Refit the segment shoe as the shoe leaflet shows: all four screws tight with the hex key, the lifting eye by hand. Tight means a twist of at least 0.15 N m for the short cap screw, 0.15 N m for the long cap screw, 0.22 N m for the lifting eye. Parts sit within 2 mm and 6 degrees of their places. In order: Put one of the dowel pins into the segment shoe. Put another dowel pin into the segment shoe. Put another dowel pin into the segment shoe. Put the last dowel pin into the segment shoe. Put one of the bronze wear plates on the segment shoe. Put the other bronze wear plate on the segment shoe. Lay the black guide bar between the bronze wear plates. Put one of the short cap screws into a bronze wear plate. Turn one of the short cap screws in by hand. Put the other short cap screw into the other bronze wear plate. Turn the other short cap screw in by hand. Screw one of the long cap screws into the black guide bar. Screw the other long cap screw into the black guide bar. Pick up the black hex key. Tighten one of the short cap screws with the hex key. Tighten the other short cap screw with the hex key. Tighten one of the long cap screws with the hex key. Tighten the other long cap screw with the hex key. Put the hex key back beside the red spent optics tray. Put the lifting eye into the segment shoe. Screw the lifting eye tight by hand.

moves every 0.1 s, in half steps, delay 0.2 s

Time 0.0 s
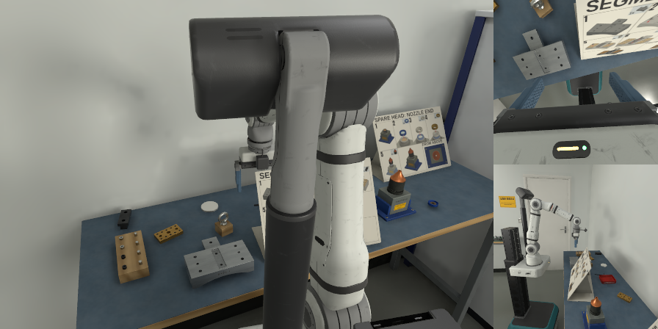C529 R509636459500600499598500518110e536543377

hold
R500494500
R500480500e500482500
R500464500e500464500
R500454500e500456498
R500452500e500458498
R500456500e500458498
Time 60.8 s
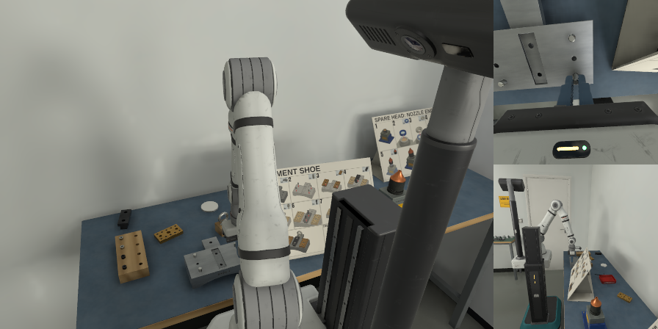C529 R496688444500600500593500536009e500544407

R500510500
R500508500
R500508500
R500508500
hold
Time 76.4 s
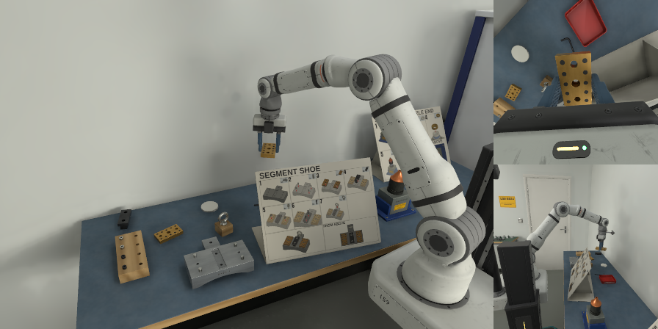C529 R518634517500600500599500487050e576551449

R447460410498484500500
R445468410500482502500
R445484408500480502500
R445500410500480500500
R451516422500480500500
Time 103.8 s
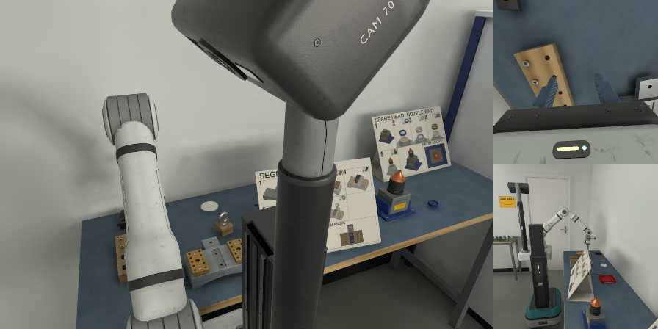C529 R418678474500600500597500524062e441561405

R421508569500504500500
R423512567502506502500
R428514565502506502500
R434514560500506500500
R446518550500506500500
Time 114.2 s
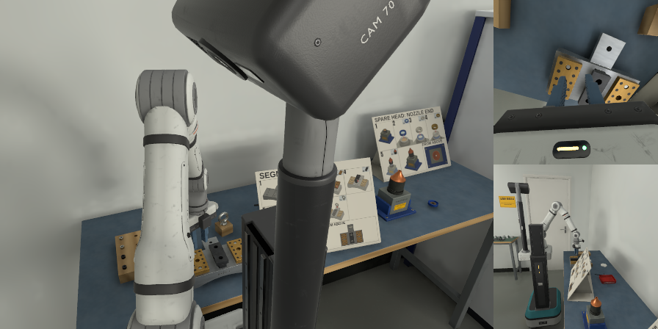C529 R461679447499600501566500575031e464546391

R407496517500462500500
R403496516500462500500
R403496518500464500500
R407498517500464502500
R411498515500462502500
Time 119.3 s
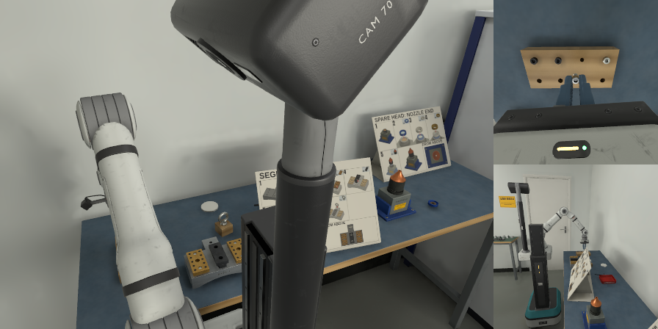C529 R404681458500600500453500588011e433559398

R573478483500470500500
R563482484500474498500
R549488486500480498500
R539492485500484498500
R541492485498482498500
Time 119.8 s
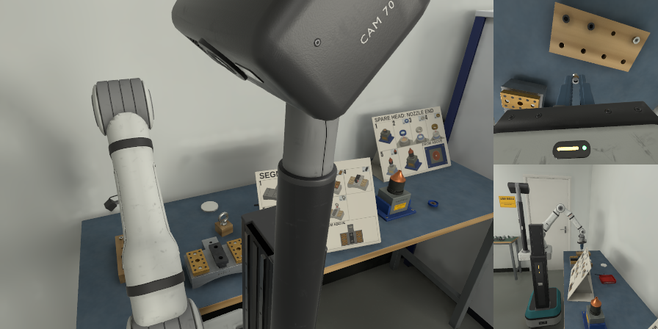C529 R422676453500600501433499574011e443550393

R547490484498478500500
R557492482500474500500
R563492478500468500500
R567492478500466498500
R569492478500464498500
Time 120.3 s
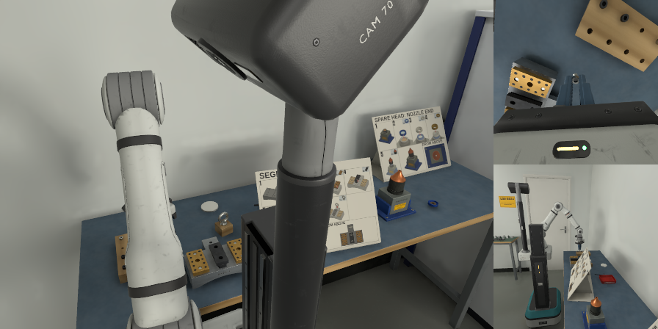C529 R435674449500600500419500558011e450546389

R569496476500464500500
R567502476500466500500
R559508476500472498500
R549512478500476498500
R537520481500482498500
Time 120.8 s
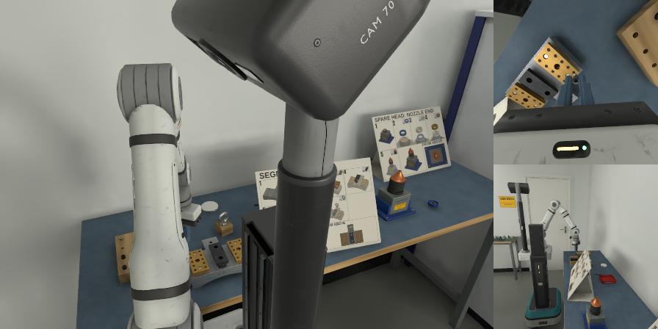C529 R452673443500600500405500531011e459542385

R526528487500486500500
R514530493
R506526496
R502516498
R500504500
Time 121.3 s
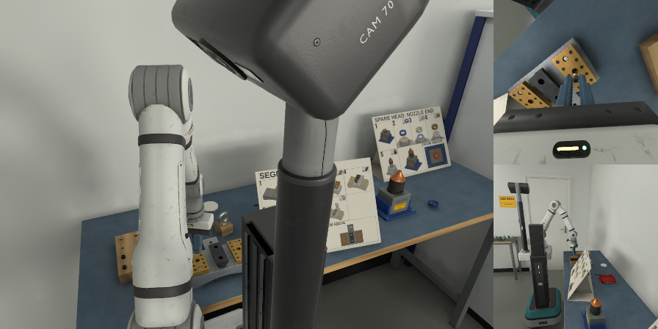C529 R461680438500600500401500516011e463543387

hold
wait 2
R500504500
R500510500
R498512500
R498512502
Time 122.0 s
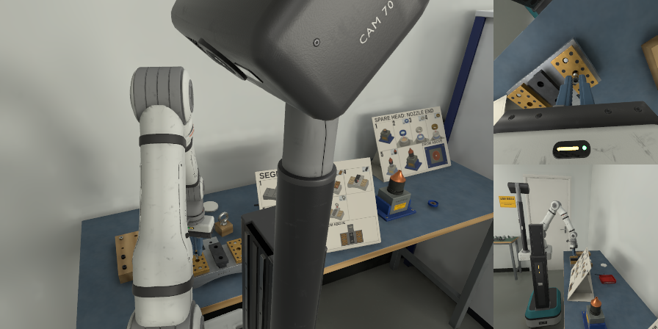C529 R461682438500600501401500516011e463544388

R500510500
R500510500
R500510500
R500510500
R500510500
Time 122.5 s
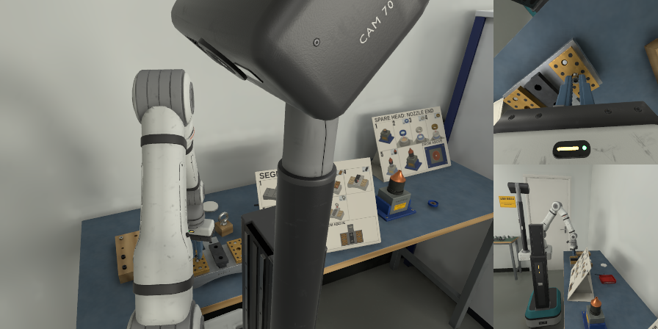C529 R461684438500600500401500516011e463545391

R500512500
R500510500
R500508500
R500500500
hold
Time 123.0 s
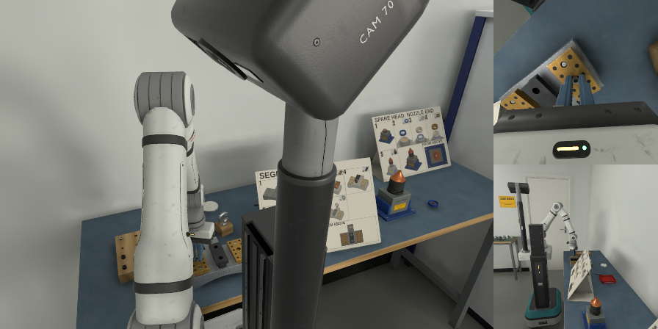C529 R461687438500600500401500516011e463547393

hold
hold
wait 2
R498498500498498500510
R498500500498498500507
R500504500
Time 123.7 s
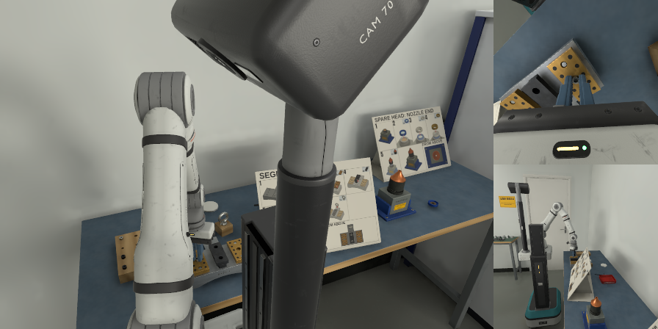C529 R461687438500600500401500517011e463547393

R500506500
hold
hold
R500500498500500500483
hold
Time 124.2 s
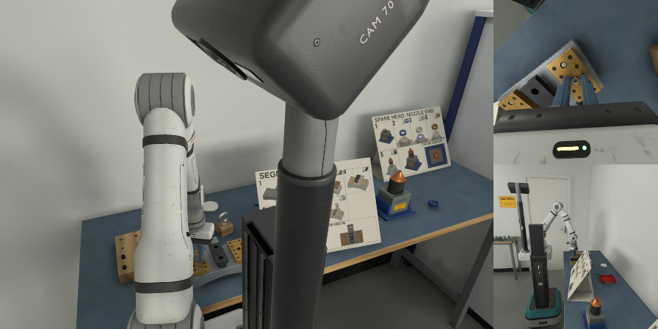C529 R461688439500600500401500516018e463548394

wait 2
R500500500
hold
R500502500500508500500
R500502500500544500500
R500502500500582500500
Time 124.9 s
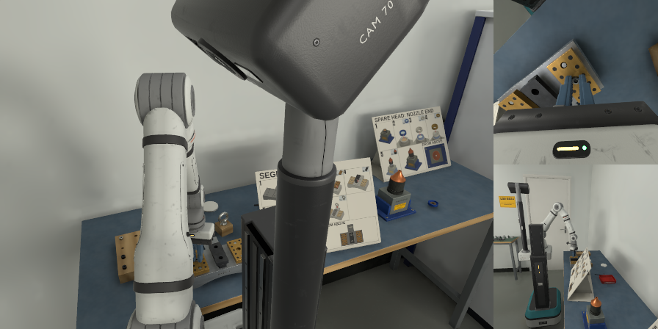C529 R461688438500600500401500516011e463547394

R500502500500600500500
R500502500500604502500
R500502500500606502500
R500502500500606500500
R500502500500604500500
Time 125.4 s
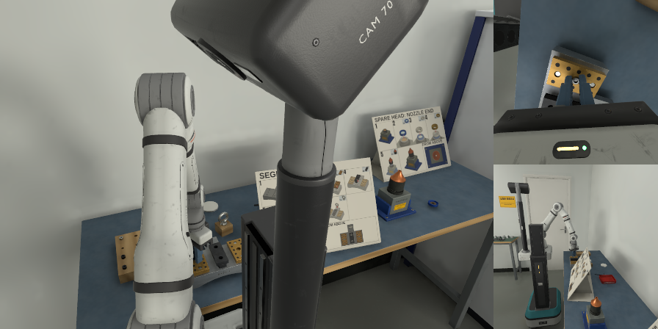C529 R461688438500600500427500569011e463548394

R500502500500604502500
R500502498500606502500
R500502498500606500500
R500502498498604500500
R500502498498604502500
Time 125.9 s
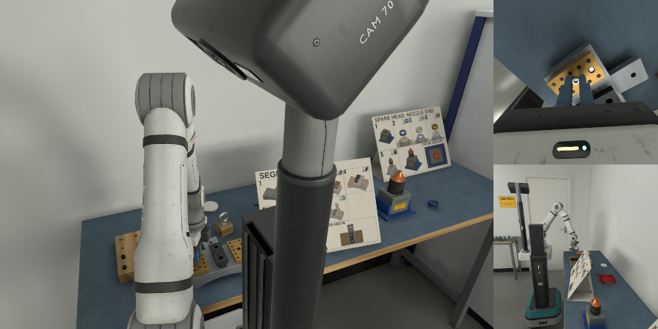C529 R461688439499600500526500596011e463547394

R500502498500606502500
R500502498500604502500
R500502498498604502500
R500502498498604502500
R500500498500604500500
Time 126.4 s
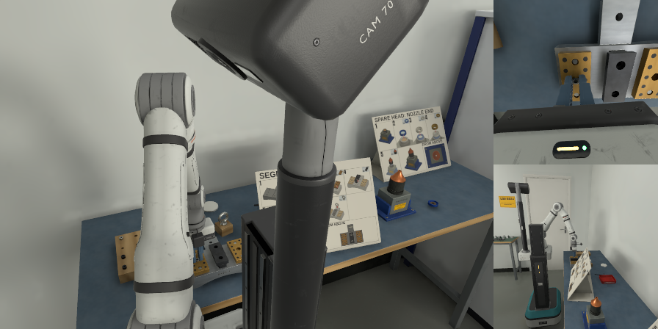C529 R461688439500600501591500541011e463547394

R500500498500604500500
R498500498500606502500
R498500498500606502500
R498500498500604502500
R498500498500604502500
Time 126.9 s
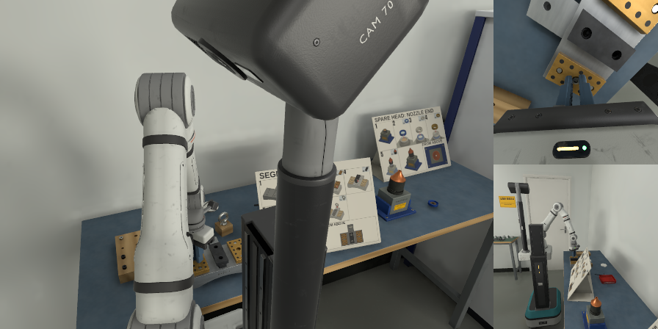C529 R461688439501600501585500448011e463547394

R498500498500604502500
R498500498500604502500
R498500498500604502500
R498500498500604502500
R498500500500604500500
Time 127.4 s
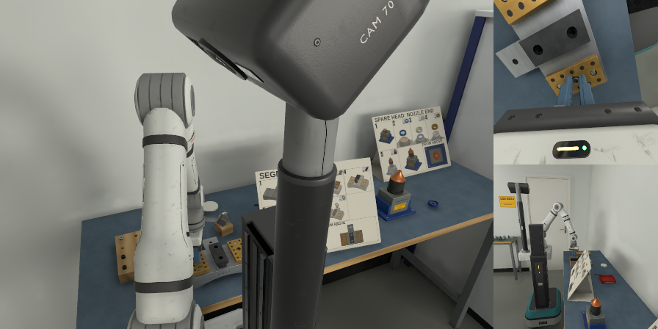C529 R461688439501600500494500400011e463548394

R498500500500604500500
R498500500502604502500
R498500500502596502500
R498500500500560500500
R498500500500522500500
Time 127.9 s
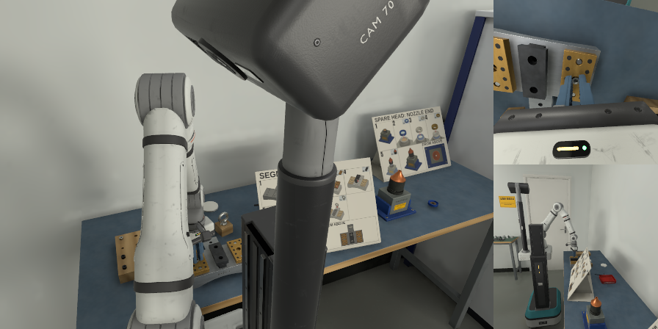C529 R461688438501600500414500449011e463548394

hold
hold
R500500500500498500512
hold
hold
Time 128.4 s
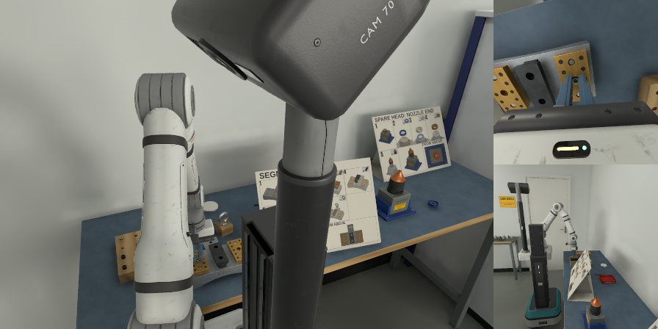C529 R461688438501600500403500474011e463548394

hold
hold
hold
R498492500
R498476500
R492470504500498500509
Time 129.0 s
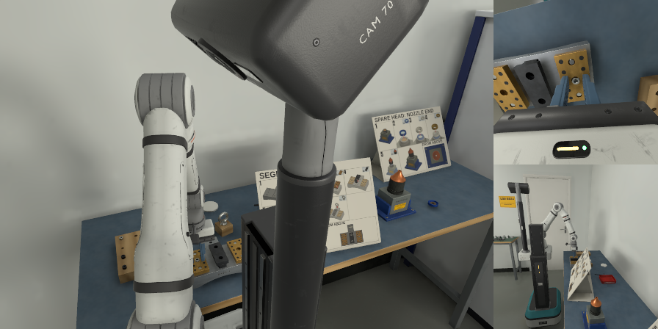C529 R461688438501600500404500473023e463548394

R484474509500492500500
R469482515500486500500
R455486522500480500500
R443484528500474500500
R431482533500468500500
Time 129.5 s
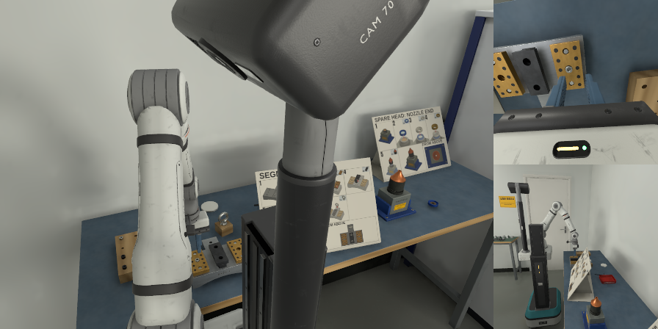C529 R456682441501600500406500466032e461545390

R427482537500464500500
R431484535500462500500
R441486530500462502500
R451488522500462502500
R465492517500462500500
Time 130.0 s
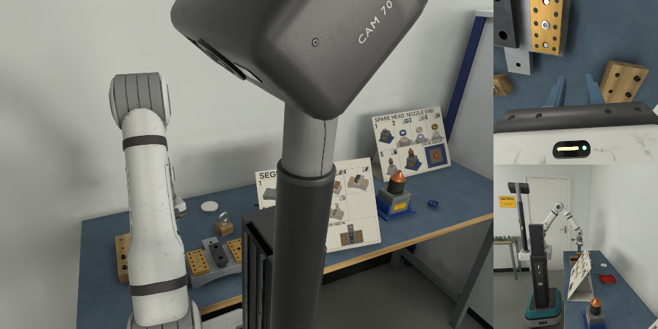C529 R438677450501600500421501438032e452547392

R476496511500464500500
R484498509500464500500
R488498506500462500500
R488500504500462500500
R488500506500462500500
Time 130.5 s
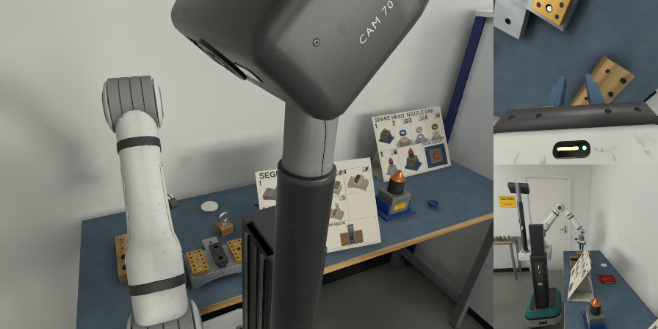C529 R431676454501600500448500415032e448549393

R490500506500462500500
R490500506500464500500
R490500506500464500500
R488500506500462500500
R488500506500462502500
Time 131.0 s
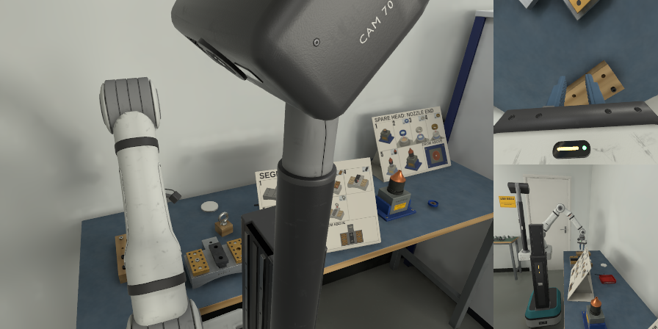C529 R428676456501600500481500402032e447550394

R488500506500462502500
R490500506500462500500
R488500504500464500500
R488500504500464500500
R490500506500462500500
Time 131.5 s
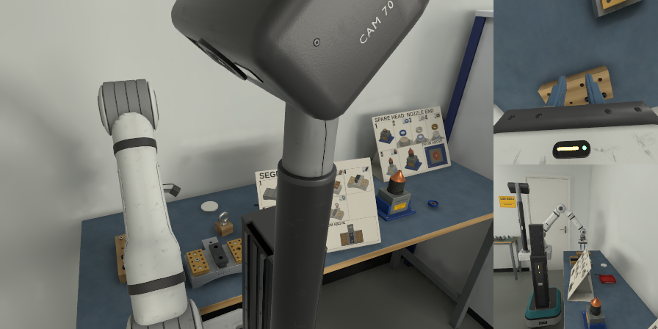C529 R425676457500600500517500401032e445551395

R490500506500462500500
R488500506500462500500
R488500504500464500500
R488500504500464500500
R486500505500462500500
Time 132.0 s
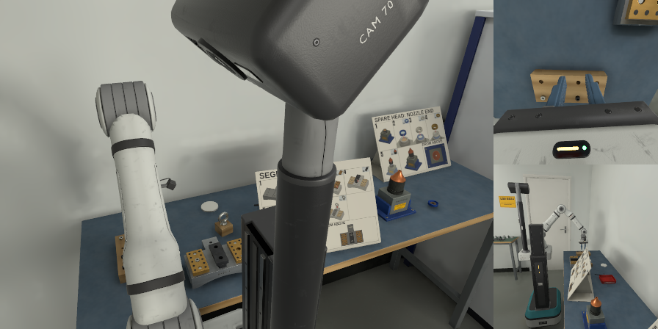C529 R422676459500600500550500414032e444552396

R486502505500462500500
R486502505500462500500
R488502506500462500500
R488502506500464500500
R486502505500464500500
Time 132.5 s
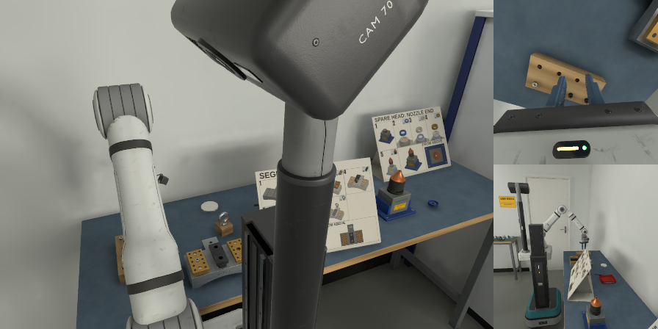C529 R418677460500600500577500437032e442553397

R486502503500462500500
R486502503500462500500
R486500505502462500500
R486500505502462500500
R486502505500464500500
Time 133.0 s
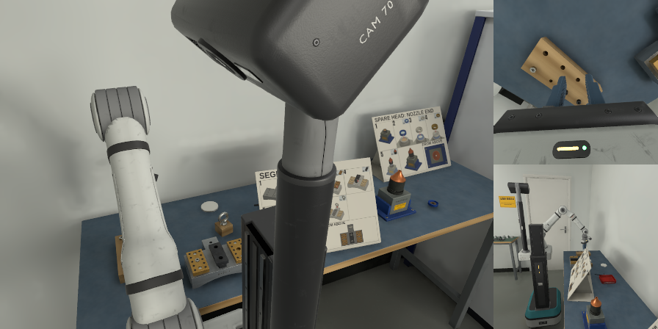C529 R415677461500600500593500464032e440555398

R488502506500464500500
R488502504500462500500
R486500503500462500500
R486502505500462500500
R486502505500462500500
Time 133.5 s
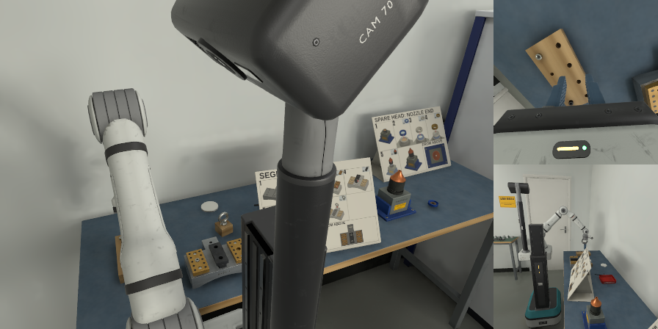C529 R411678463500600500600500503032e438556399

R486502505500464500500
R486500505500464500500
R488502506500462498500
R488502504500462498500
R486502503500464500500
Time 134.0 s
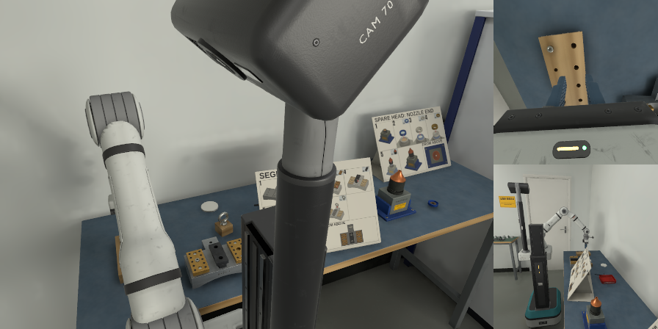C529 R407678464500600500593500537032e436558400

R486500505500464500500
R486502505500462500500
R486502505500462500500
R488502506500462500500
R488502504500462500500
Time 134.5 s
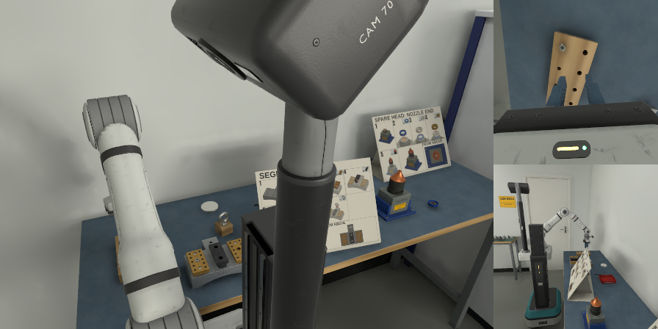C529 R403679466500600500574500568032e434560401

R486502503500464500500
R486500505500464500500
R488500506500462500500
R488502506500462500500
R488502506500462500500
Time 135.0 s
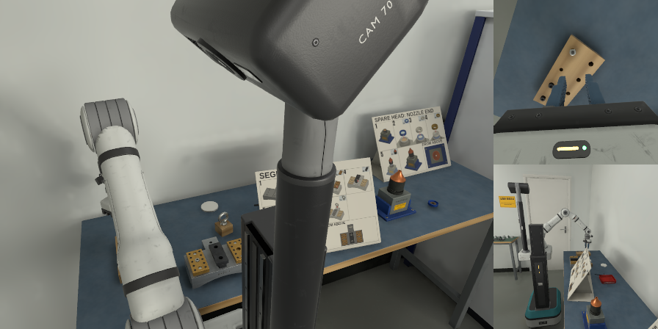C529 R400679467500600500546500589032e432562402

R488502506500462500500
R488500504502464500500
R488500504502464500500
R488500506500462500500
R490500508500462500500
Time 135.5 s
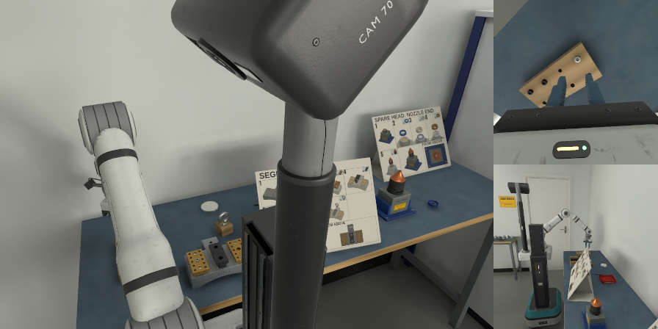C529 R396680468500600500512500599032e430564402

R490500506500464500500
R490502504500464500500
R490502504500468500500
R492502504500474500500
R494506504500480500500
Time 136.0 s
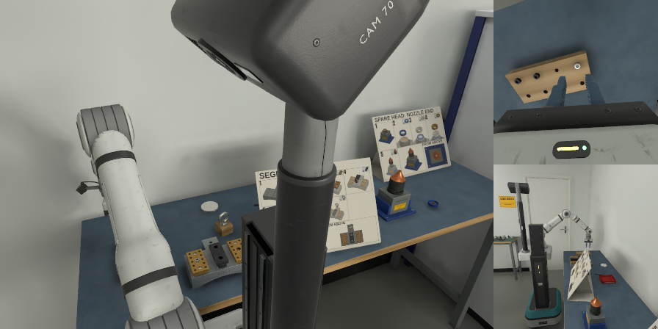C529 R394680470500600500480500598032e429566403

R496518502500486500500
R498526502500492500500
R498528500500496500500
R500520500
R500510500
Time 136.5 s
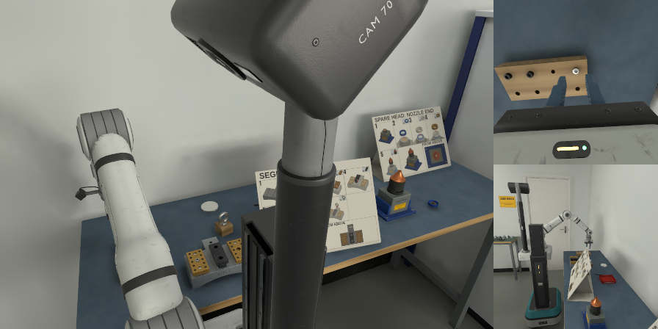C529 R392683470500600500463500593032e427569405

hold
hold
hold
R500514500
R500528500
R500532500
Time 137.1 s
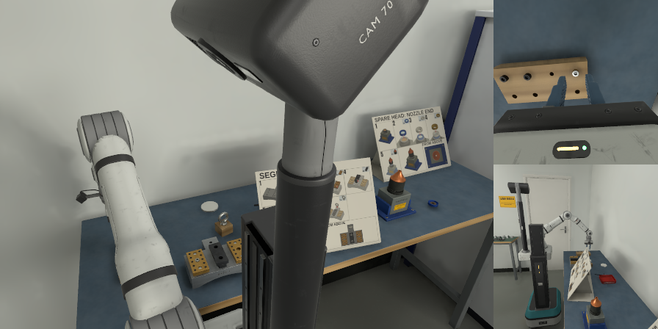C529 R392686471500600500463500593032e427570406

R500526500
R500514498
hold
R500500500
R500500500502500500469
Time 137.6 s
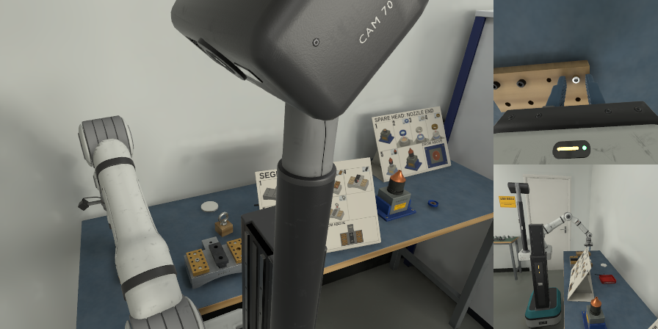C529 R392693470500600500463500593032e426574408

hold
R500498500500500500500
R500500500
hold
hold
R500498500
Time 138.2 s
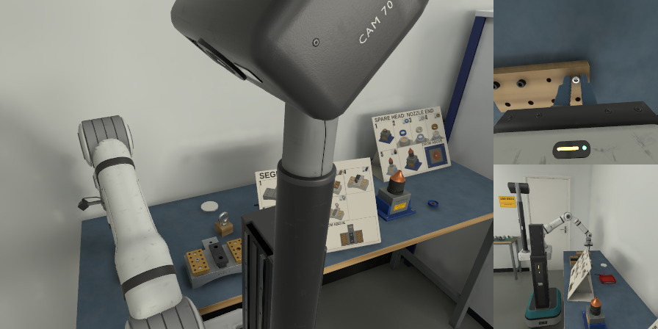C529 R392693470500600500463500593011e426573408

R500488500
R500478500
R500468500
R500464500
R500470500
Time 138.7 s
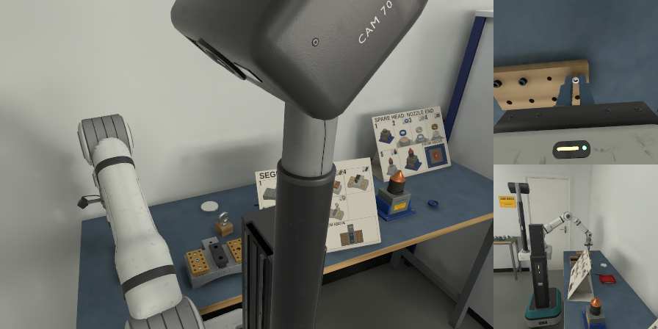C529 R392690470500600500463500593011e426572407

R500480500
R500488500
hold
hold
hold
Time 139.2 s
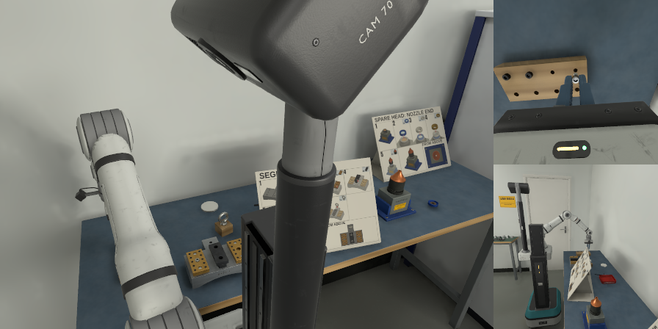C529 R392684471500600500463500593011e427569405

R516498497
R534492495
R554486492
R568484488
R585482487
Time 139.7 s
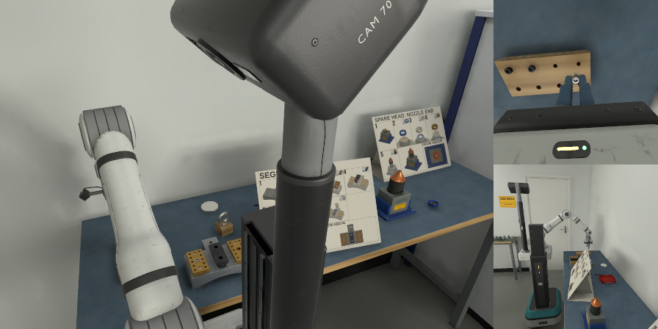C529 R396683470500600500463500593011e429567404

R599478486
R607476484
R607478484498498498500
R607480486
R607480488
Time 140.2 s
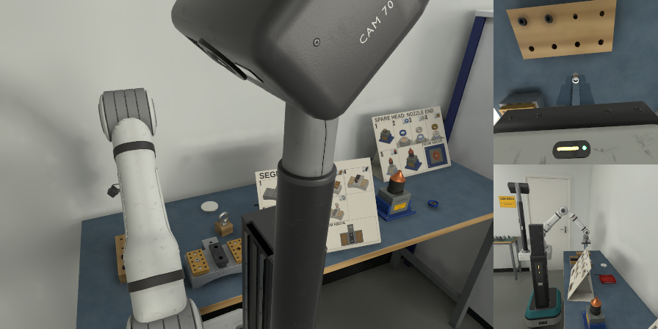C529 R422677465499600500463500593011e442557400

R607480486
R605482486
R593488485
R577494483
R559498484500498498500
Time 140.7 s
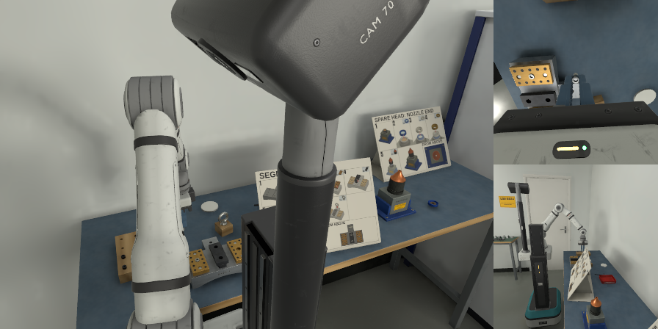C529 R448673462500600500462500593011e457549395

R549500486
R551502486
R561502484500500500500
R577506481
R589510479
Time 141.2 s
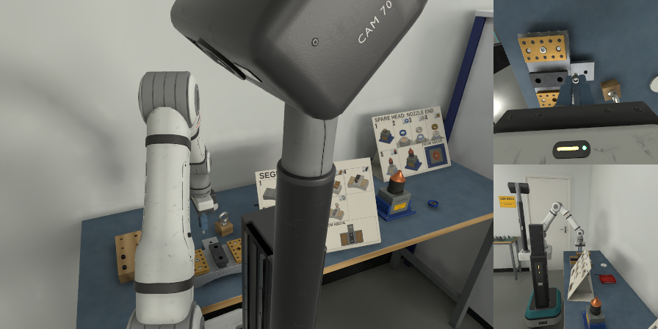C529 R466672457500600500461500592011e465547393

R589512479
R579514483
R560520488
R542526492
R522528495
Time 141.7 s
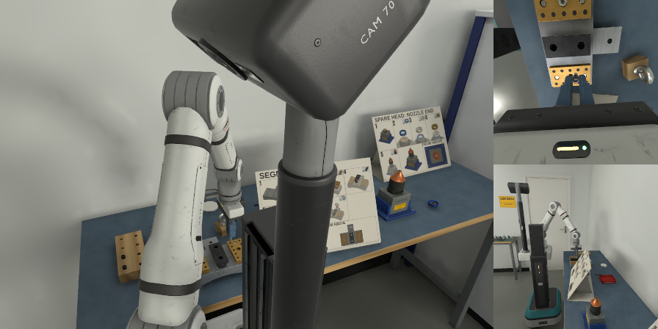C529 R488675452500600500461500592011e476546391

R508526498
R500516500
hold
hold
hold
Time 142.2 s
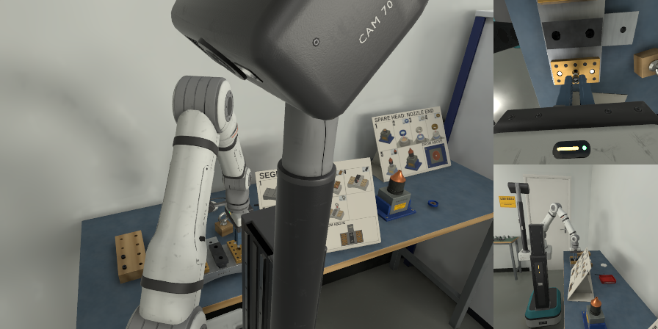C529 R493681451500600500461500592011e480549395

R500502500
R500506500
R498510500
R498512500
R500510498
R500510498502498500500
